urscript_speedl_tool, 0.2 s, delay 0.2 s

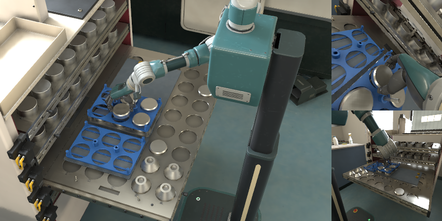R -182 1289 1214, -1 100 0, -100 -1 6, 68, tips 15 2 125, 24 85 125, 6 85 125, -10 42 56, -22 42 51. Base. Camera 1394, 1 73 68, 100 -1 0

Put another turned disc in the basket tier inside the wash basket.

speedl(in_tool([0.003, 0.006, 0.047, 0.00, 0.00, 0.00]), a=5)
rq_move(114)
set_thumb([0.000, 0.000, 0.000])
set_index([0.000, 0.000, 0.000])
set_middle([0.000, 0.000, 0.000])
set_ring([0.000, 0.000, 0.000])
set_little([0.000, 0.000, 0.000])
set_base([0.000, 0.000, 0.00])
